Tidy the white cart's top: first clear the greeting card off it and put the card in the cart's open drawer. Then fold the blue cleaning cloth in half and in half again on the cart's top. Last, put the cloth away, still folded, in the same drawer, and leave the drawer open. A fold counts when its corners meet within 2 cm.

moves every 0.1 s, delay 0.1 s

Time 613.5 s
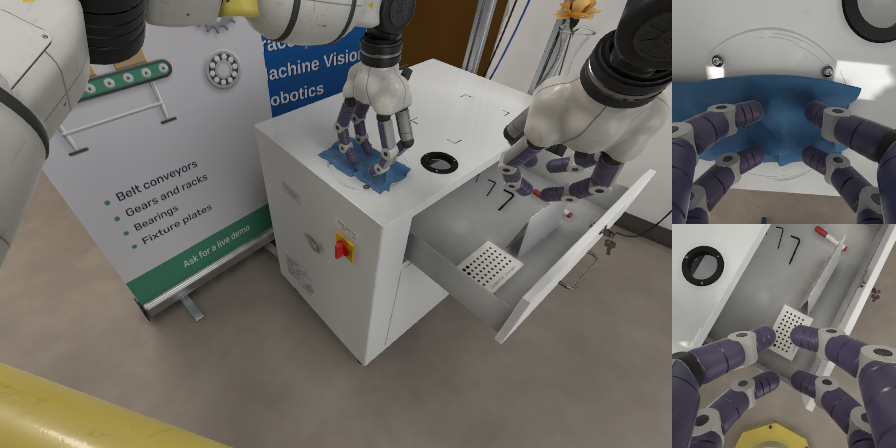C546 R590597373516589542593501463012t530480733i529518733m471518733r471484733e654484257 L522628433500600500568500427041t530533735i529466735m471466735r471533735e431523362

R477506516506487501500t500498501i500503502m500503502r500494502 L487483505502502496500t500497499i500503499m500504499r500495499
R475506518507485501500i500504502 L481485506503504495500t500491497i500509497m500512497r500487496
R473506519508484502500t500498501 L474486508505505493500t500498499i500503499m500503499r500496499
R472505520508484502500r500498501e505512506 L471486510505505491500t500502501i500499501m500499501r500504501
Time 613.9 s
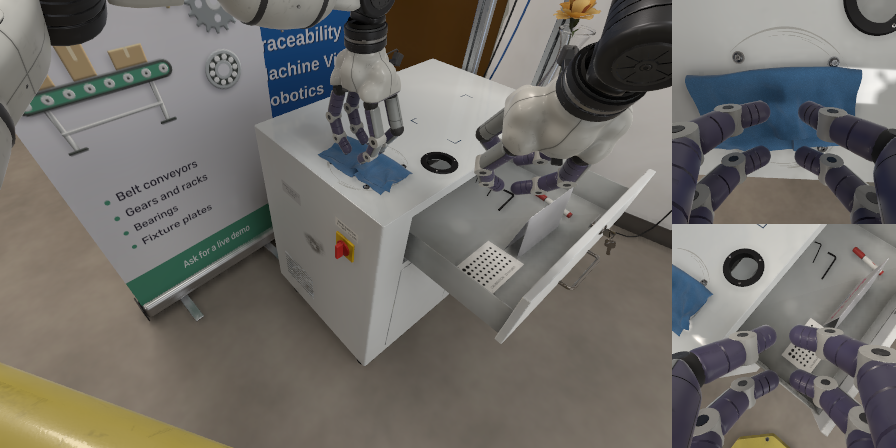C546 R580599381506586551598504482014t530479734i529520734m471519734r471480734e654488261 L516621436506600505565500424027t530526733i529474733m471474733r471524733e422517361

R471505520508483502500m500501500e504513508 L468487510505506491500i500496502r500507502
R470505520508483502500e506515509 L467487510505506491500
R471505521509483502500e507518510 L468487510505506491500
R472505521509483502500e506519510 L469487510505506491500
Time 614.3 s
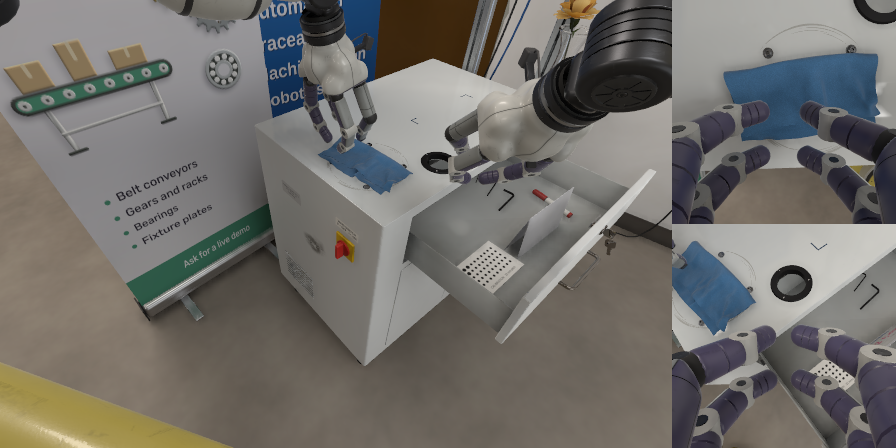C546 R567602391492580560600506506016t530479734i529521735m471521735r471479735e655493265 L503615441519597513558500418033t530530734i529471734m471471734r471529734e398514360

R472507521508483502500e505521512 L469490510505506491500
R472509521508484502500e505522513 L473492509504505492500
R473513521508484503500e504525515 L479494507503504494500
R473516522508483503500e503527516 L484496506503503495500
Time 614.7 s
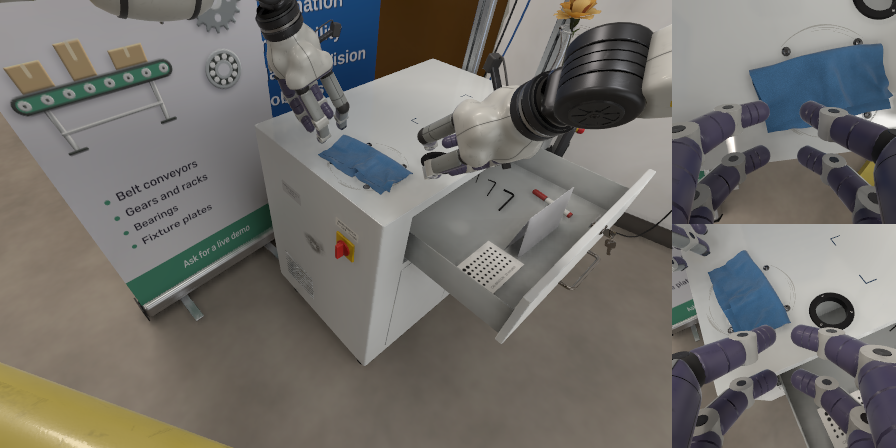C546 R554605400476573564595505531016t530479734i529521735m471521735r471479735e656500271 L492610445531593518551500414033t530530734i529471734m471471734r471530734e377515356

R473520521508483502500e501529518 L488500504502502497500
R473523521509484502500e498529519 L491502503501501498500
R477521519508486502500 L494502502
R482517515506489502500 L496502501500501499500
